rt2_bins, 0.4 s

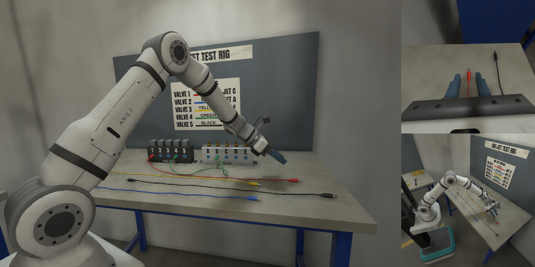R 704 -266 96, 30 -71 -63, -92 -39 0, 32. Base. Camera -58 -398 370, 82 53 -21, 53 -85 -6

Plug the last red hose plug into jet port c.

0 138 110 113 129 130 112 181 128 128 128
